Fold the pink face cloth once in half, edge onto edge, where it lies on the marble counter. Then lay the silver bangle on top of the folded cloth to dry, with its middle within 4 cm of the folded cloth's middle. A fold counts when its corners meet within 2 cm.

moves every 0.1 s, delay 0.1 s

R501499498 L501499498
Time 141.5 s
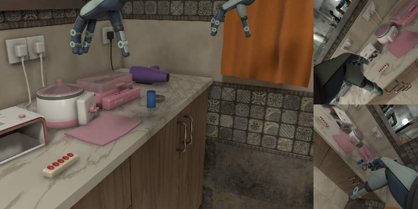C519 R550516468500600500410500544080t513490603i518589604m503590605r489590602e575455398 L472517397500600500590500457081t513510603i518411604m503411605r489410602e527462324

Rm500499500
Ri498500500m500484499r500491501
Ri496500500m500463488r500464495
R500499499i496500500m501453468r502447473
Ri497500500m502465463r502457456
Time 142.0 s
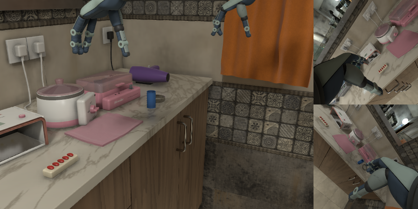C519 R550516468500600500410500544073t513490603i515589604m503561599r489565601e575455398 L472517397500600499590499457081t513510603i518411604m503411605r489410602e527462324

Rm501485473r502481464
Rr501496482
Rm500499495r500499494
Rm500500496r500500495
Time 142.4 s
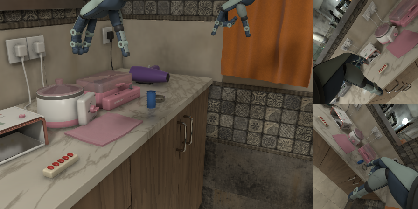C519 R550516468500600500410500543060t513489603i513589604m505537566r492533560e575455398 L472517397500600499590499457081t513510603i518411604m503411605r489410602e527462324

Re505498499
Rr500501498e514494498
Re519492497
Re521492498
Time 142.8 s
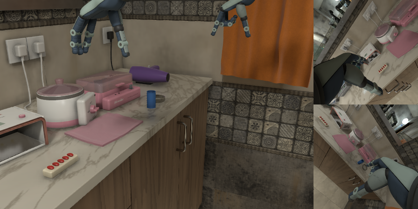C519 R550516468500600500410500543061t513489603i513589604m505537562r491534556e578454397 L472517397500600499590499457081t513510603i518411604m503411605r489410602e527462324

R495502497501500500500t500503501i500497501e515495496 L500500490
R484508495504501499500t500507501i500494501e497501492 L499500475
R472514492505501497500t500510501i500491501 L498500461
R463518489505501497500t500511500i500490500 L497500453
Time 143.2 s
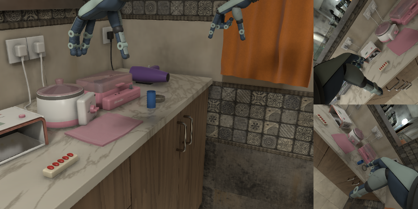C519 R546519467501600503410500544053t513494604i513584605m505537562r491534556e583452395 L472517391500600499590500457081t513510603i518411604m503411605r489410602e526460319

R459521490505501498500t500510500i500490500 L498500450
R458523491505501498500t500510500i500490500 L500500450
R459523492505502498500t500511500i500490500e476513491 L501500452
R460523491505502498500t500511500i500489500e486508496 L500500455
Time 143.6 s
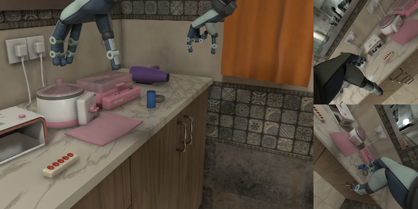C519 R527529463506599510411501546034t513507605i513571605m505537562r491534556e570457390 L471518369500600500590500457081t513510603i518411604m503411605r489410602e526456300

R460523491506501498500t500510500i500490500e489506501 L500500461e498503465
R459524492506501498500t500507500i500495500e488508505 L500499469e494507470
R459524492505501498500t500502500i500496500e486510509 L500500480e494507480
R459525492505501498500i499500500e484512511 L500500492
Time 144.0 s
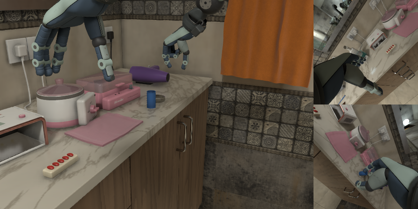C519 R509539460510598517412501547018t513518605i513561605m505537562r491534556e564460390 L470518353500600500590500457081t513510603i518411604m503411605r489410602e525458283

R460525493505501498500t501508498i501490498r500500499e482514513
R461525493505501498500t500501500i500499500r501500500e479517515 L502499501500500500500
R461525493505501498500t500506499i500495499r500500499e477521516
R461526492505501498500t499498501i499503501r500500501e475526516
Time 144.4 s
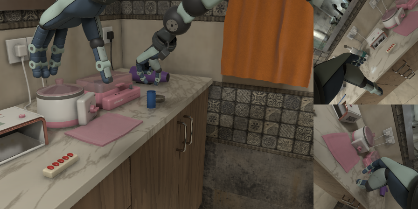C519 R491550457514596524413501549012t513521604i513557605m505537562r492534555e557466395 L470518353500600500590500457081t513510603i518411604m503411605r489410602e524458281

R461526492506501497500e474531515 L501499499
R462527493506502498500e472537513
R464526494505502498500e472542505
R467525493505501498500e474545500
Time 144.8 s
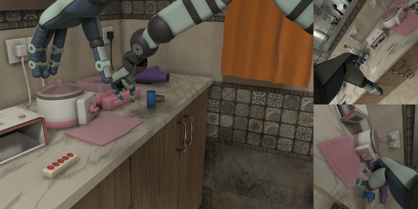C519 R474563454519593530414501551014t512520605i513558605m505537562r492534556e546479402 L470518352500600500590500457081t513510603i518411604m503411605r489410602e524458281

R473521494505501498500e478543498
R480517495505501498500e483539496
R488510497504500498500
R496504498
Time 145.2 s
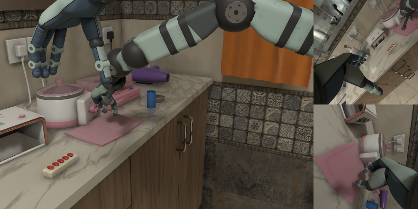C519 R462572452523590536415501552015t512520605i513559605m505537562r492534556e536497401 L470518352500600500590500457081t513510603i518411604m503411605r489410602e525458281

hold
hold
hold
hold
hold
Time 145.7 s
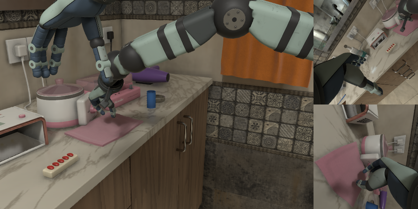C519 R462572452523590537415500552015t512520605i513559605m505537562r492534556e535500400 L470518352500600500590500457081t513510603i518411604m503411605r489410602e525458281

R502499501 L502499500
R503499501
hold
hold
hold
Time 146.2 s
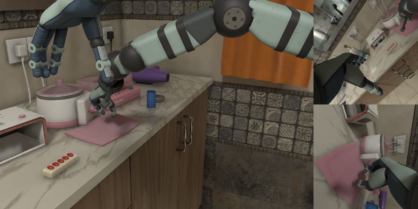C519 R462572452523590537415500552015t512520605i513559605m505537562r492534556e535499400 L470518352500600500590500457081t513510603i518411604m503411605r489410602e525458281

R501505500
R501513499500501501500
R501519499
R501521499
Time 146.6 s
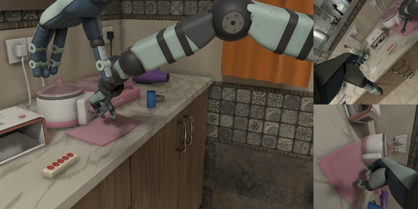C519 R462576452523590537415500553015t512520605i513559605m505537562r492534556e535501400 L470518352500600500590500457081t513510603i518411604m503411605r489410602e525458281

R501519499
R501517500501501500500
R502513500
R502507500
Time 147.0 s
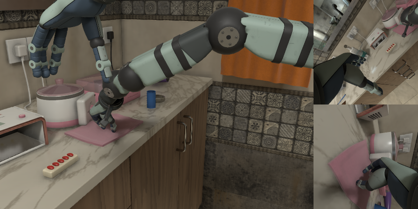C519 R461584451523590538415500553015t512520605i513559605m505537562r492534556e533508401 L470518352500600500590500457081t513510603i518411604m503411605r489410602e525458281

R502505500t501500500
R502506500
hold
hold
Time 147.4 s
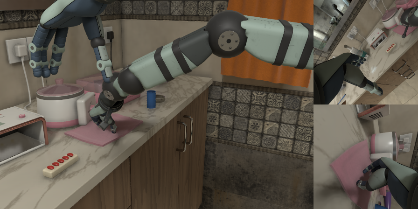C519 R461584451523590538416499554015t511520604i512558605m505537562r492534556e533509400 L470517352500600500590500457081t513510603i518411604m503411605r489410602e525458281

R504506500t503500500
R507507498499499500500i501501500
R510507496499498499500t503499500
R511508495499498499500
R512508494
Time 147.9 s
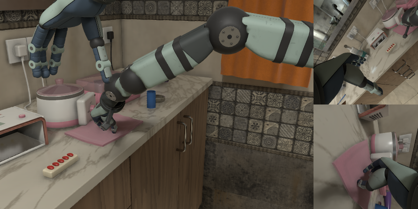C519 R462584451522590539415498553014t511523604i512562606m505537562r492534556e533507400 L470518352500600500590500457081t513510603i518411604m503411605r489410602e524458281

R513508494498499499500t502500500i501494499r500500499
R512508494498498498500t502506499i502486498m500500498r500500498
R512508494t502513497i503478495m500500497r500500497
R512508494499499499500t503516494i504474492
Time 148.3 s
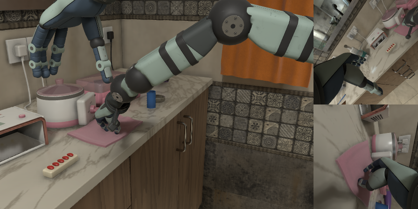C519 R465584449521590539414498551010t512527603i512563605m505537562r492534555e534503399 L470518352500600500590500457081t513510603i518411604m503411605r489410602e525458281

R513509493499499499500t502509497i503482495m500500497r500500498 L501499501
R510508495498499498500t501502500i501495499r500500498
R507508497498499498500t501498502i500498501m500500497r500500498
R505508498t501497502i500499501r500500498
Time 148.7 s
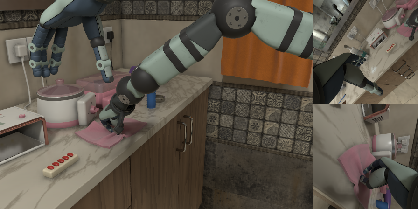C519 R468585447520590540413497549000t512535601i513550603m505537558r492534552e535499398 L470517352500600500590500457081t513510603i518411604m503411605r489410602e525458281

Rt501496502i500500501m500500498r500500498
Rr500501498
Rt501497501m500500501r500501500
Rt501497501i500501500m500500502
R502498501499500499500t501496502i500501501m500500503r500500502
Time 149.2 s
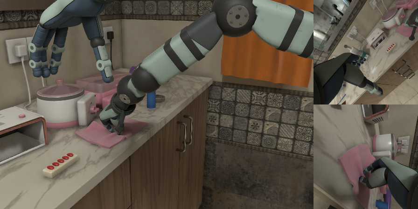C519 R469585447520590540413497549000t512532602i513551604m505537555r492535549e535499398 L470517352500600500590500457081t513510603i518411604m503411605r489410602e525458281

R503494500498500498500i500502501m500500503r500499503e503495506
R503491499e503494509
R501486497i500499500m500500502r500500502e503494508
R494485492m500500502e501500505
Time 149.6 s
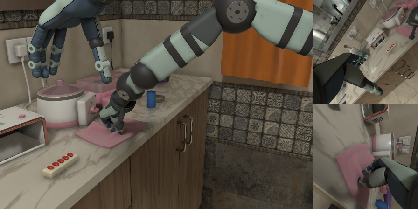C519 R469583447521590538413500549003t513529604i513553605m505537559r492534552e536497400 L470518352500600500590500457081t513510603i518411604m503411605r489410602e525458281

R486486486499500499500t500495500i500502500m500500503r500500503e497508500
R481489482t500491500i500506500m500500502e494515492
R479493480t500492500m500500502
R481496482500500499500i499504500
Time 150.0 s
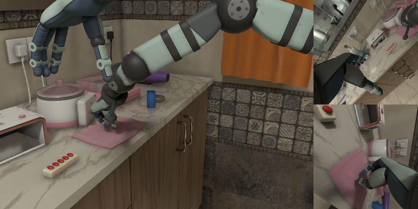C519 R463577441522590537413501549008t513524604i513555605m505536562r492534555e536498400 L470517352500600500590500457081t513510603i518411604m503411605r489410602e525458281

R484498485
R490499489
hold
hold
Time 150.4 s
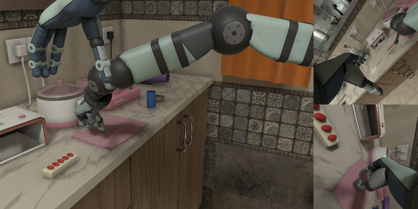C519 R456576434523590537413502549015t513520604i513558605m505536563r492534556e533507394 L470518352500600500590500457081t513510603i518411604m503411605r489410602e525458281

R502499501499500500500
hold
R502500501
hold
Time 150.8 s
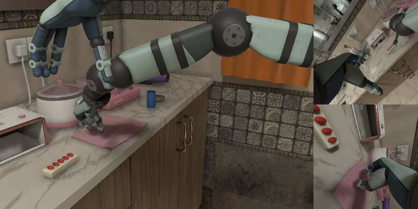C519 R455576434523590537413503549015t513520604i513558605m505536563r492534556e533508394 L470517352500600500590500457081t513510603i518411604m503411605r489410602e525458281

hold
R503500501
hold
hold
hold
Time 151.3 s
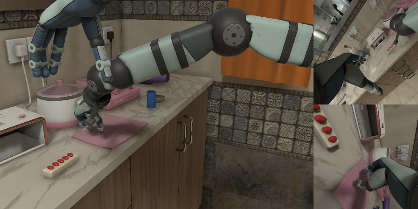C519 R456576434523590537413503549015t513520604i513558605m505536563r492534556e533508394 L470517352500600500590500457081t513510603i518411604m503411605r489410602e525458281

R500503500
R496510499501500501500
R495514498
R496512499501501502500
